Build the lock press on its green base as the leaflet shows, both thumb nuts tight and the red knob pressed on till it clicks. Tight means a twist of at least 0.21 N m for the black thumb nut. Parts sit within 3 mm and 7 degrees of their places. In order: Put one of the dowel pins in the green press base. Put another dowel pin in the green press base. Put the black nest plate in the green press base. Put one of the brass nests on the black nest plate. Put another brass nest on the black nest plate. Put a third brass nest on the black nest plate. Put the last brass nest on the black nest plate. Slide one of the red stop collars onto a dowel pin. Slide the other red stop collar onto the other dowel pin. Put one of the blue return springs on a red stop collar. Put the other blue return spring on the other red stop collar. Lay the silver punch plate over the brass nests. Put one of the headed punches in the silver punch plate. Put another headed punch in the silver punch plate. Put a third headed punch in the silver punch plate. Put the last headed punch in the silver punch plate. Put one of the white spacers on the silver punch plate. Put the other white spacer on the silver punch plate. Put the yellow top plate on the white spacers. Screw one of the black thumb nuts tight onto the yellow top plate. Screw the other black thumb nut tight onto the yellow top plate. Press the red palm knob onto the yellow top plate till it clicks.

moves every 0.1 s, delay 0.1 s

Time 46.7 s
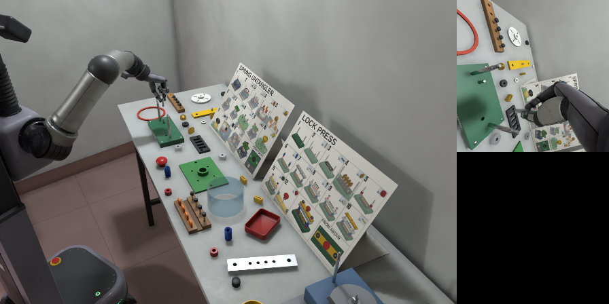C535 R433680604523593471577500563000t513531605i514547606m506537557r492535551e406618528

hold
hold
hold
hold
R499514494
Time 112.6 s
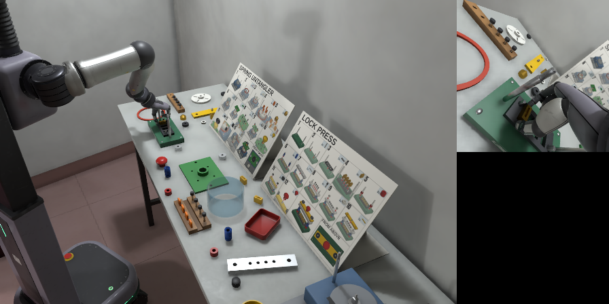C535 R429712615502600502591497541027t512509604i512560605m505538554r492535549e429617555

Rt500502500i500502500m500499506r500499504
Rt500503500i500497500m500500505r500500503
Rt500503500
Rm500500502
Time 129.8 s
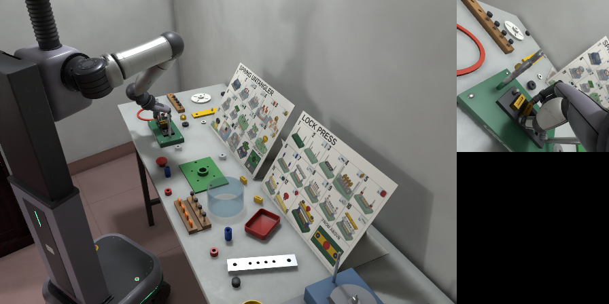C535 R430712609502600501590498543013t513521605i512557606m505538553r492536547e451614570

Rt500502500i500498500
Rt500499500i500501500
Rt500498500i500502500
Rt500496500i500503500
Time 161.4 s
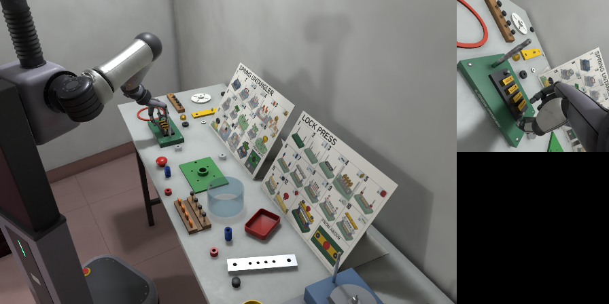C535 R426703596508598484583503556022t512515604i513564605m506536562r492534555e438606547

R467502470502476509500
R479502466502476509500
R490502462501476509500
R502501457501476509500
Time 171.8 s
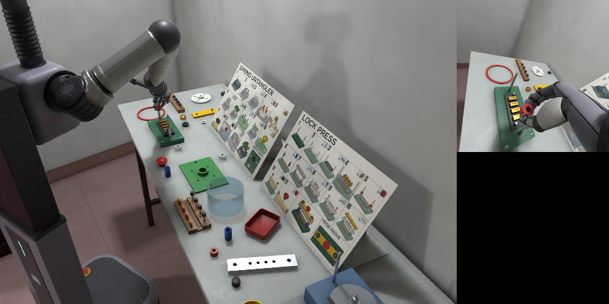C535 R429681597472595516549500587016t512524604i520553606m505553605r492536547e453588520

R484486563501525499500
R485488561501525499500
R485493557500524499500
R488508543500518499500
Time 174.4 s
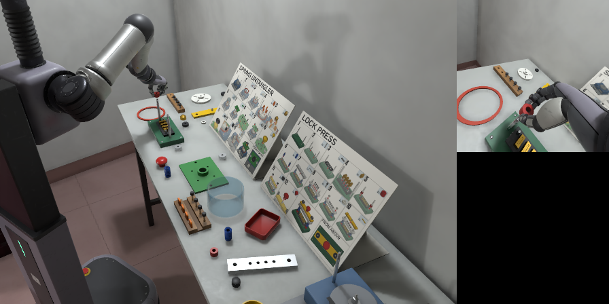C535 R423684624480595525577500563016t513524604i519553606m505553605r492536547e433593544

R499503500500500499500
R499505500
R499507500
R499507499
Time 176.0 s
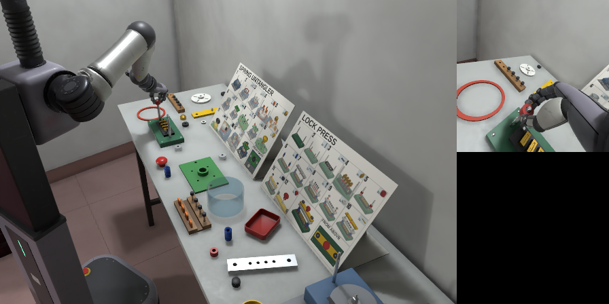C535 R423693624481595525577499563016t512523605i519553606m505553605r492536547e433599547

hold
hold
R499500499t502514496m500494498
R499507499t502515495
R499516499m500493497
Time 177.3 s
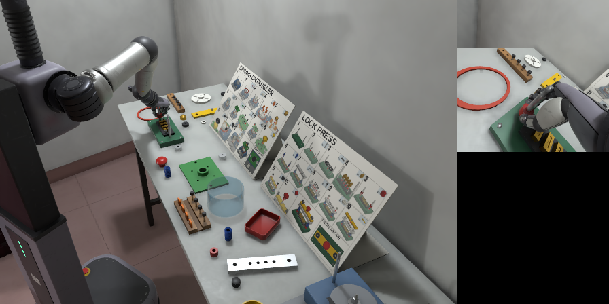C535 R423710624481595525577499563016t512524604i520553605m505553605r492536547e433614551

hold
R499505499
hold
hold
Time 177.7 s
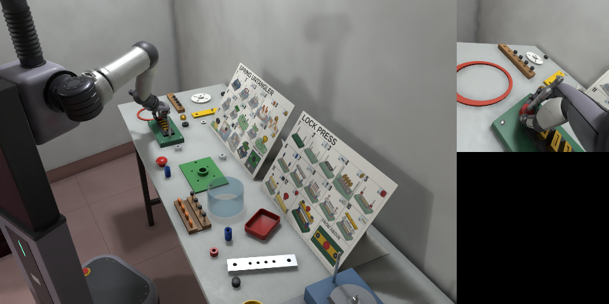C535 R423713624481595525577499563016t512524604i520553605m505553605r492536547e432616552

hold
Rt501512497i499493498m500495498
Rt500505499i500497499m500498499
Rt500499500i500501500m500501500
Rt500498500i500502500m500502500
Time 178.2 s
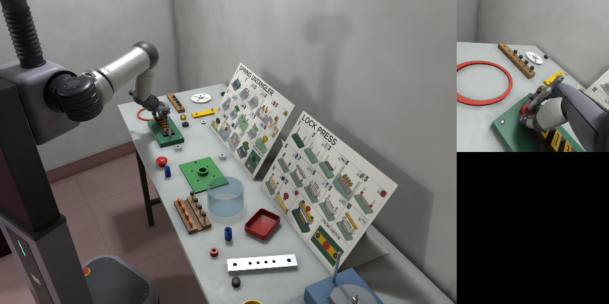C535 R423713624481595525577499563017t512523605i520553606m505553605r492536547e433616552

Rt500497500i499503500m500503500
Rt500496500i500504500m500504500
Rt500495500i500507500m500506500r500499503
Rt501497500i500505500r500498505
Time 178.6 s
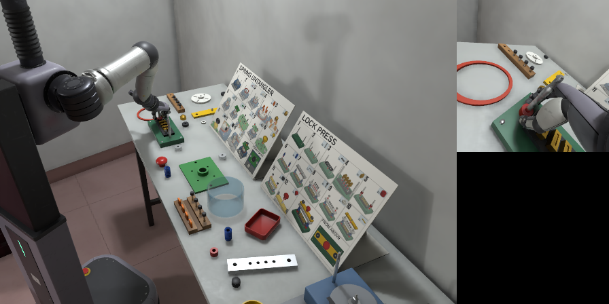C535 R423713624481595525577499563026t512519605i520558606m505558605r492536547e433616552

Rr500498506
Ri500501500r500499505
Rr500500504
hold
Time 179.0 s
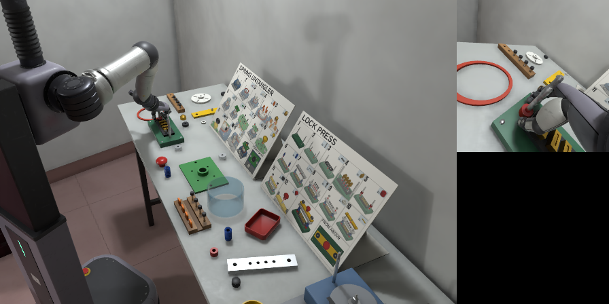C535 R423713624481595525577499563031t513517605i520561606m505561605r492534554e433616552

R500498500
R501487498
R504472496500501500500
R510457491501504500500
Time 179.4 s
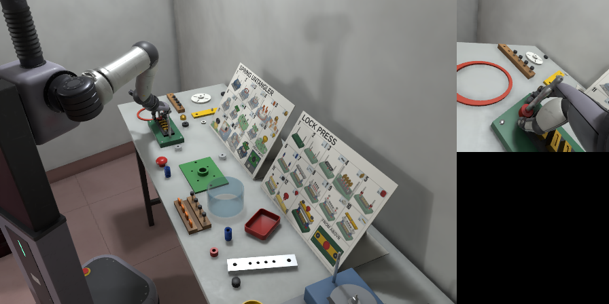C535 R424710624481595525578499563031t513517605i520561606m505561605r492534555e433613551

R515447485501506500500
R520442480501507500500
R522440478500507500500
R521444479500507501500
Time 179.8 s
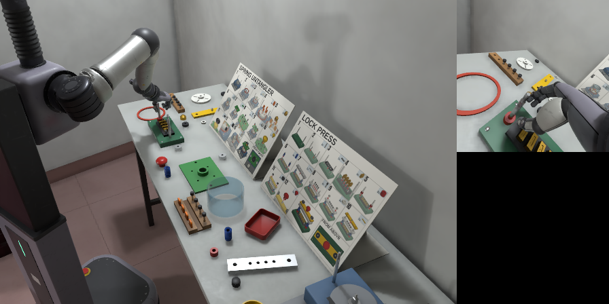C535 R429695619482595527581498559031t513517605i520561606m505561605r492534555e437598545

R518451482500506501500
R512466488500505501500
hold
R502493498
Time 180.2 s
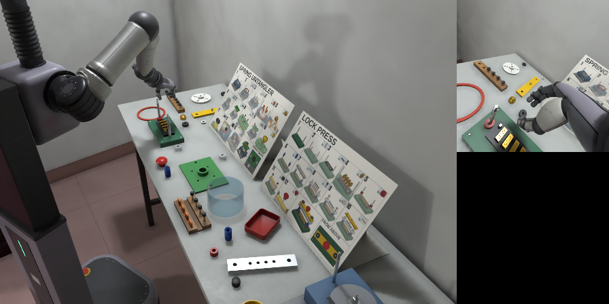C535 R435680614483594529585499553031t513517605i520561606m505561605r492534555e438587537

hold
hold
hold
B499499500
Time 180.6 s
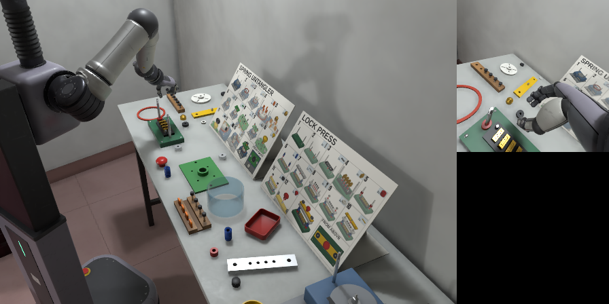C535 R435680614483594528585499552031t513517605i520561606m505561605r492534555e438587537

B497496500
B493491500
B488485500
B483479500
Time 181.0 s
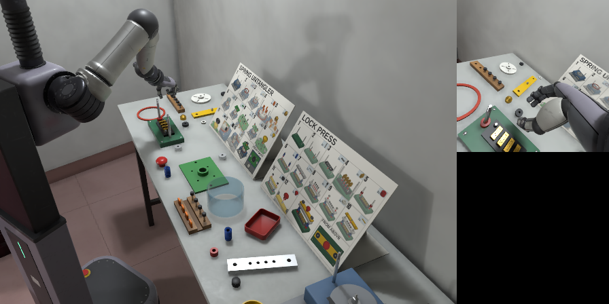C535 R436681611484595528585499552031t513517605i520561606m505561605r492534555e439587533

R500498497 B478474500
B474469500
B471464500
B468460500
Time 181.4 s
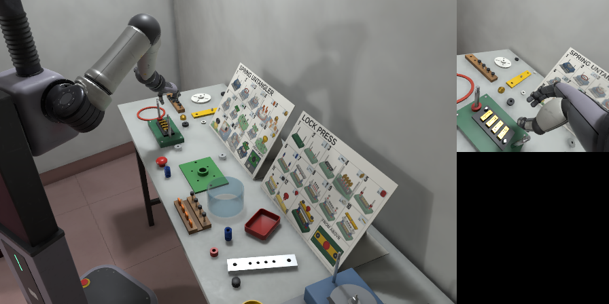C535 R440680595484594528585499552031t513517605i520561606m505561605r492534555e443587518

B464456500
B461453500
B458449500
B456446500
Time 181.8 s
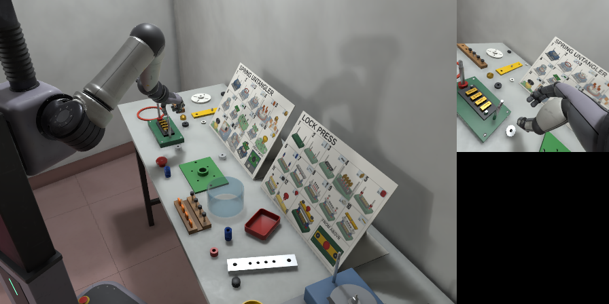C535 R446680571483594528585499552031t513517605i520561606m505561605r492534555e450587494

B454444500
B453443500
B452441500
B451440500
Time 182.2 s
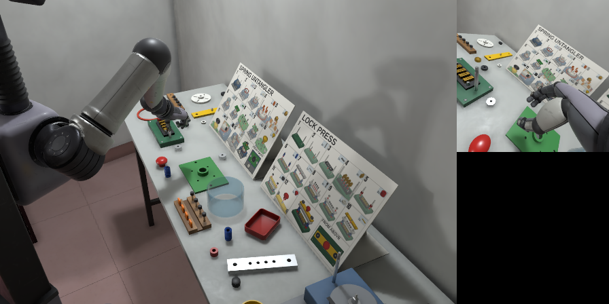C535 R454680541483594528585499552031t513517605i520561606m505561605r492534555e457587465

B451440500
B451441500
B452442500
B453443500
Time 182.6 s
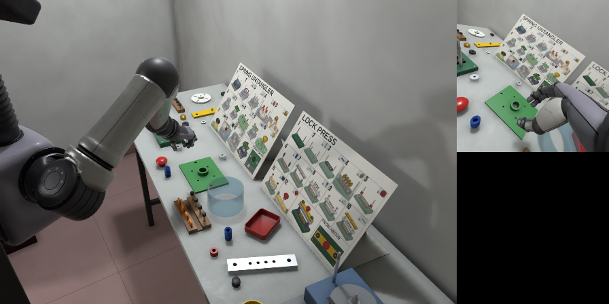C535 R463680507483594528585499552031t513517605i520561606m505561605r492534555e465587434

B455445500
B457447500
B460450500
B462453500
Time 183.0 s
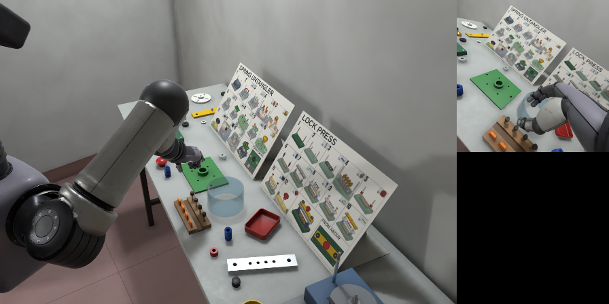C535 R470680483483594529585499552031t513517605i520561606m505561605r492534555e473587407

B465457500
B468461500
B472466500
B476471500
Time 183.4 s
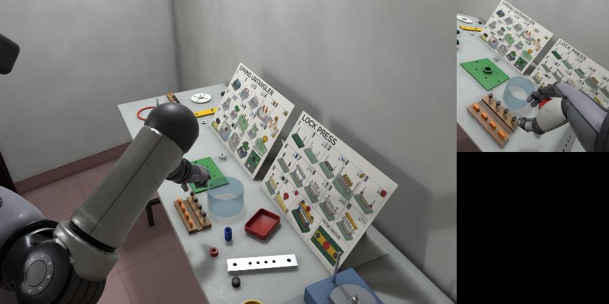C535 R476680463483594529585499552031t513517605i520561606m505561605r492534555e478587386

B480476500
B484481500
B488486500
B493491500
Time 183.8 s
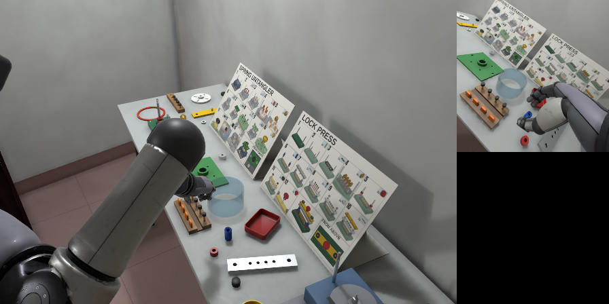C535 R478680452483594529585499552031t513517605i520561606m505561605r492534555e481587376

hold
hold
hold
hold
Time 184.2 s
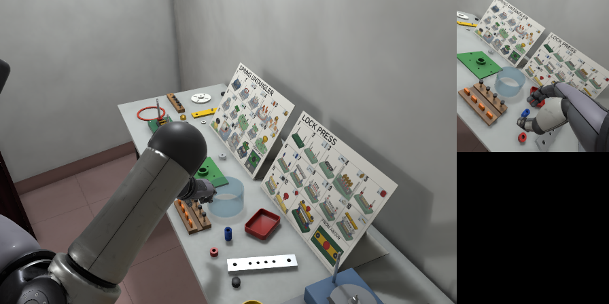C535 R478680452483594528585499553031t513517605i520561606m505561605r492534555e481587375

hold
R504510495500502500500t500499500i500501500m500502500
R509523491500503500500t500497500i500504500m500504500
R515538485500506500500
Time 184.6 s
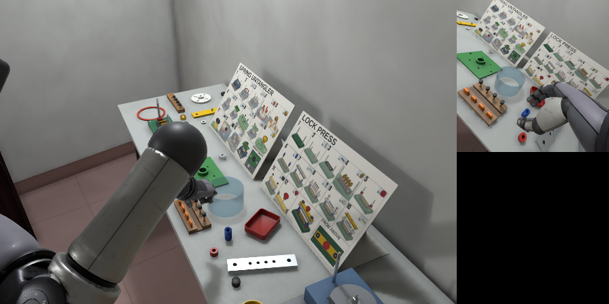C535 R480684450484594529586499551034t513516605i520563606m506563605r492534555e482589375

R519547482501507501500
R521553479501508501500
R520554480501508501500
R515551484
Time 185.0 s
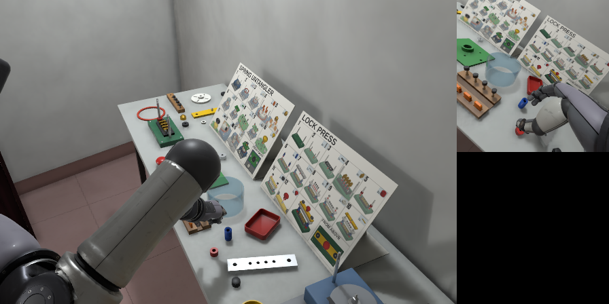C535 R486698445485594531590500544038t513515605i520565606m506565605r492534555e488600377

R509545489500504500500
R504530494
R501516497
R500505499
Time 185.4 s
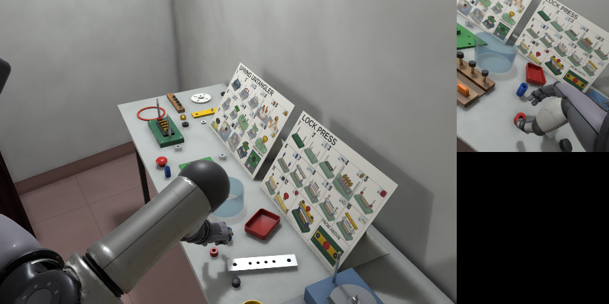C535 R489710442486594531591500541038t513514605i520565606m505565605r492534555e490609378

hold
hold
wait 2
R499507500
R499515499
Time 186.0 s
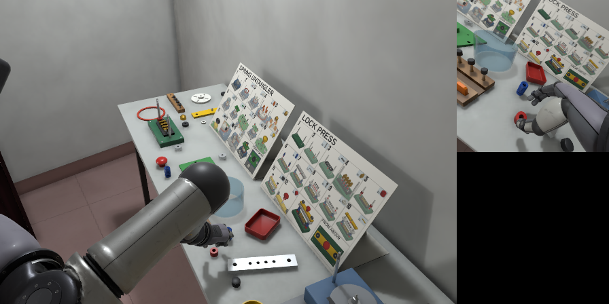C535 R489711442486594531591500541038t513514605i520565606m506565605r492534555e490609378

R499520499
R500520499
R499516500
R499513500
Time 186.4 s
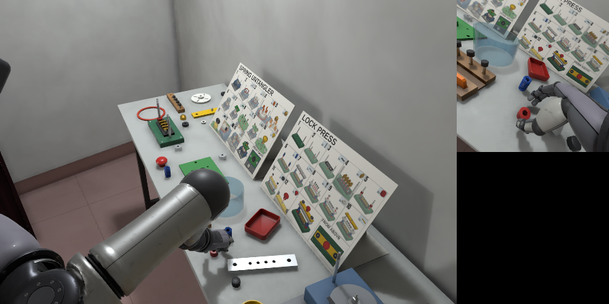C535 R489718442486594531591500541038t513514605i520565606m505565605r492534555e490615379

R499508500
hold
hold
hold
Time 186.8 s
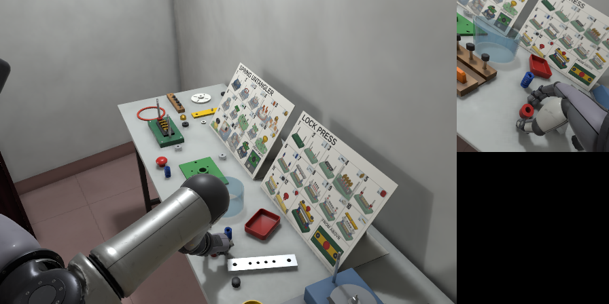C535 R489719442486594531591500541038t513514605i520565606m506565605r492534555e490617380

R499499500
R499498500
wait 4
Rt500506500i500494500m500495500
hold
Rt500506500i500494500m500495500
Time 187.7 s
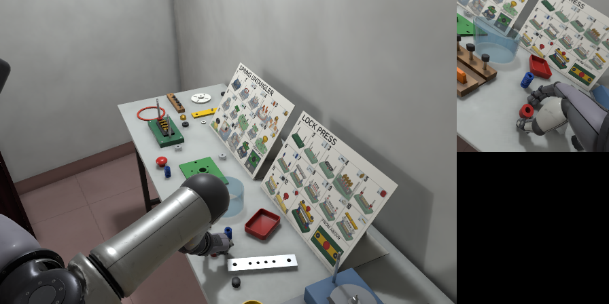C535 R489719442486594531591500541029t513519605i520560606m505561605r492534555e490616380

Rt500505500i500494500m500495500
Rt500505500i500494500m500495500
Ri500494500m500495500
Rt500504500i500494500m500495500
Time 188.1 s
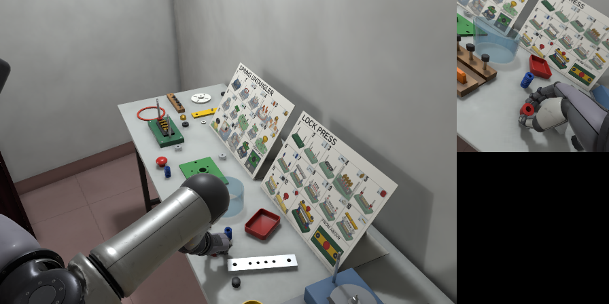C535 R489719442486594531591500541019t513523605i520554606m505556605r492534555e490616380

Rt500499500i500499500m500495500
Rt500504499i500497499m500499499
Rt501509497i499496498m500498498r500500499
Rt501514496i499494498m500497498r500500497
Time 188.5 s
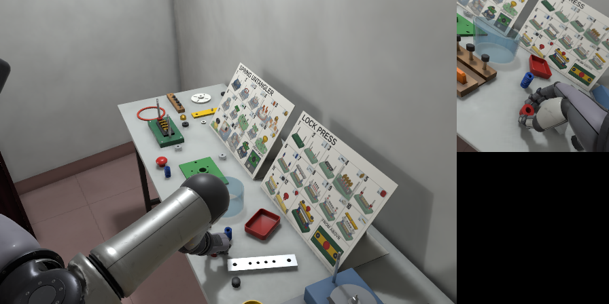C535 R489719442486594531591500541016t513524604i520552605m506555605r492534555e490616380

hold
R499491500t501511497m499495498
R499475500r500500498
R499456500r500500498e505465488
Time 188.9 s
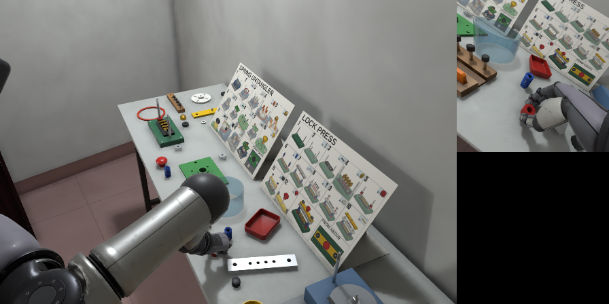C535 R489717442486594531591500541015t513525604i520552605m505555605r492534552e490615380

R499440499r500500498e503450483
R499434499
R499436499r500500498
R498450500500499500500
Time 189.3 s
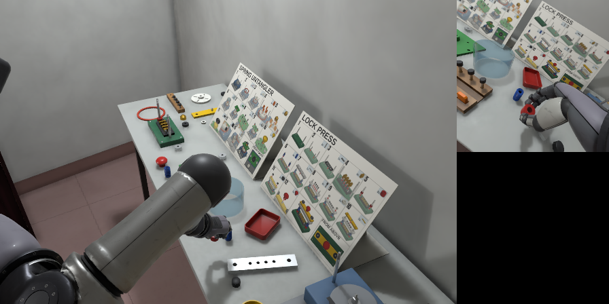C535 R489698442486594531591500541015t513525604i520552605m505555605r492534550e490599374

R498469500
Rt500510497r500501498
hold
hold
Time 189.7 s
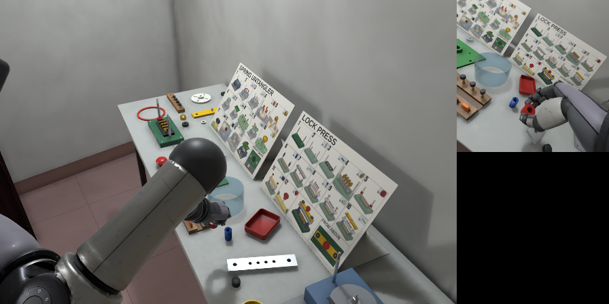C535 R489690442486594531591500542015t513525604i520552605m505555605r492535548e489593372

hold
Rr500501500
B502503500
B505509500
B509516500
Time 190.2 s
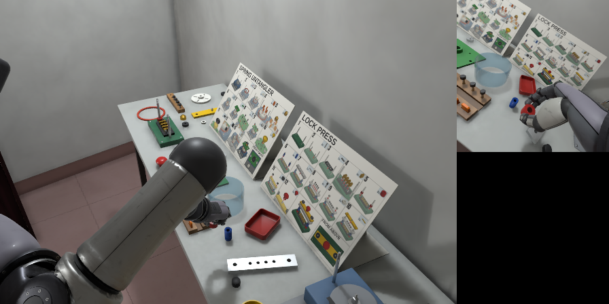C535 R489690442486594531591500542015t512525604i520552605m505555605r492536547e488593373

R498500502 B513523500
B517530500
B520536500
B523541500
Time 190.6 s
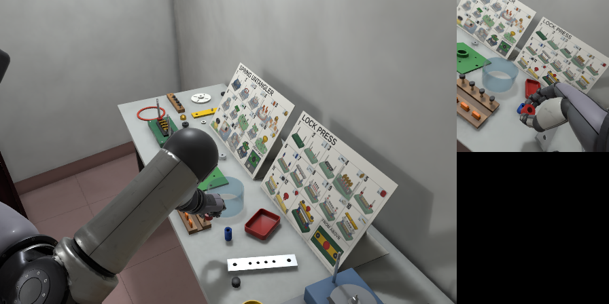C535 R484690453486594531591500542015t512525604i520552605m505555605r492536547e483593385

B526546500
B529551501
B531555501
B533559500
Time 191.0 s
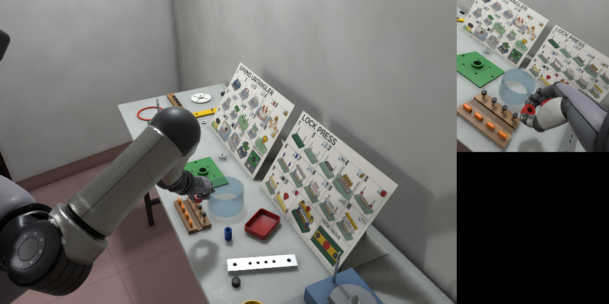C535 R474690473486594531591500542015t512525604i520552605m505555605r492536547e473593407

B535562500
B537564500
B537565501
B538566500
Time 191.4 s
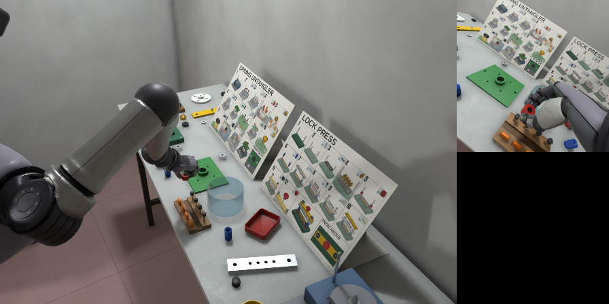C535 R462690500486594531591500542015t512525604i520552605m505555605r492536547e461593434

B538567500
B537566500
B536564501
B535562501
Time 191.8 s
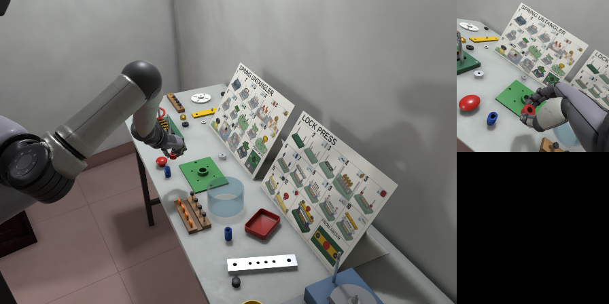C535 R448690529486594531591500542015t512525604i520552605m505555605r492536547e447593462

B534560500
B532556500
B530552500
B527547500
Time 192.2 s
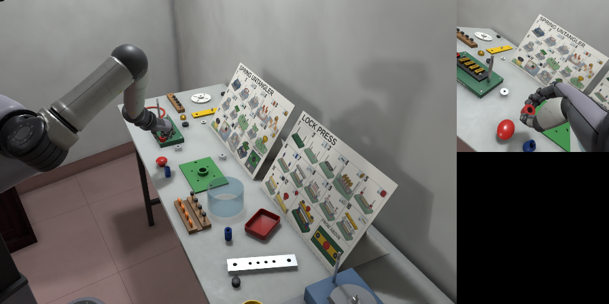C535 R435690557486594531591500542015t512525604i520552605m505555605r492536547e436593486

B524542500
B520537500
B517531500
B514525500
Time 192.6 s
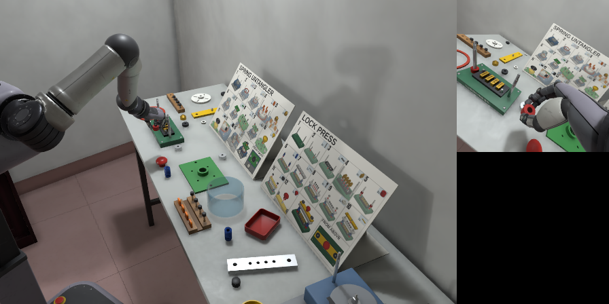C535 R428690572486594531591500542015t512525604i520552605m505555605r492536547e428593503

B510518501
B506511500
hold
hold
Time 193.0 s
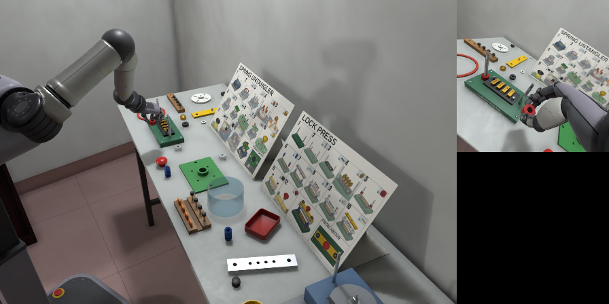C535 R425690579486594531591500542015t512525604i520552605m505555605r492536547e426593508

hold
hold
hold
R500498502
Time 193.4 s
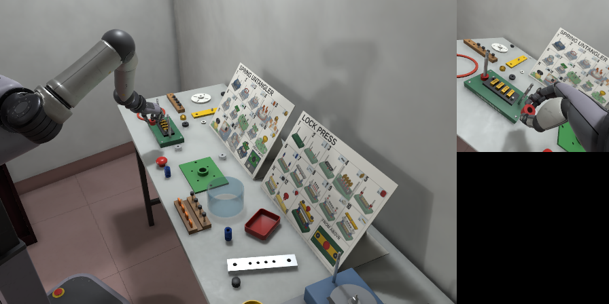C535 R425690578486594531591500542015t512525604i520552605m505555605r492536547e426593508

R508491508
R517483516499500499500
R527473526
R532470532498501499500
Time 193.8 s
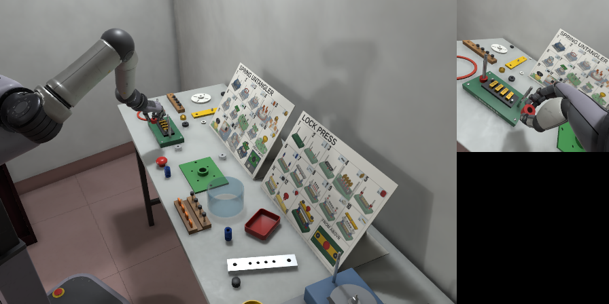C535 R429688581486594531591500542015t512525604i520552605m505555605r492536547e424591508

R529481529
R521497522499500499500
R512506512
R505506505500500499500
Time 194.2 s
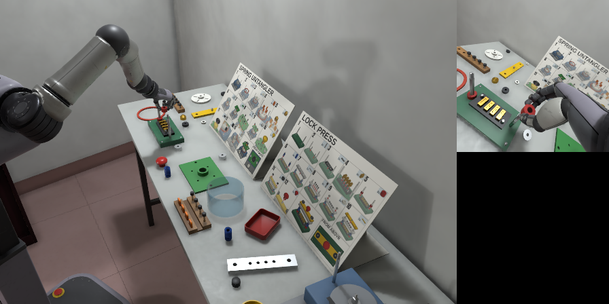C535 R437683590487595529591500542015t512525604i520552605m505555605r492536547e422592511

hold
hold
hold
R499499500
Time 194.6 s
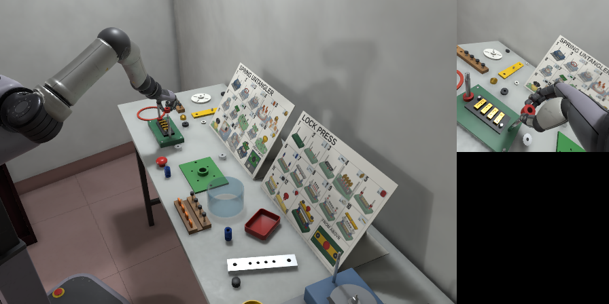C535 R438684590487595529591499541015t512525604i520552605m505555605r492536547e422593512

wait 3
R499500500
R499502499
R499505499
R498506499
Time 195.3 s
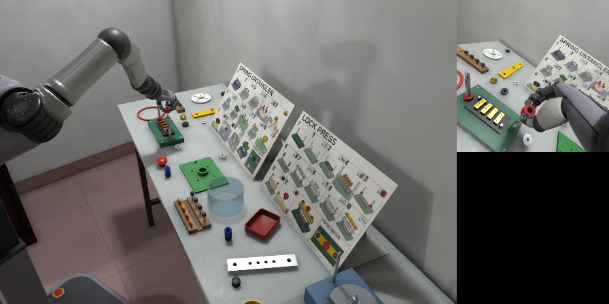C535 R438685590487595529591499541015t512525604i520552605m505555605r492536547e422593512

R498507499
R499507500
R499507500
R499507500
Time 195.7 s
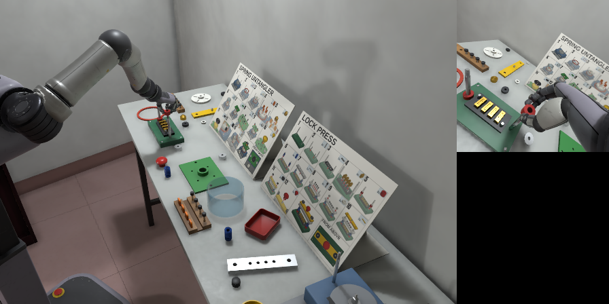C535 R438687590487595529591499541015t512525604i520552605m505555605r492536547e422595513

R499507499
R499507499
R499507499
R499507500
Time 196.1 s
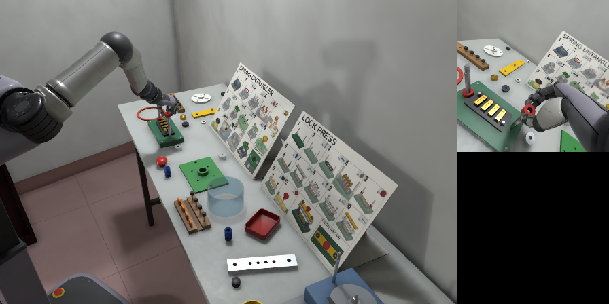C535 R438690590487595529591499541015t512525604i520552605m505555605r492536547e423597513

R499507500
R499507500
R499506500
hold
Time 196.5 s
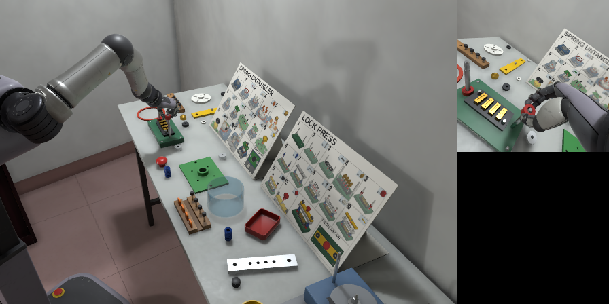C535 R438692590487595529591499541015t512525604i520552605m505555605r492536547e423598514

hold
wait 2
R499502500t501512496i499494498m500494498
R499510500t502513496
R499519500
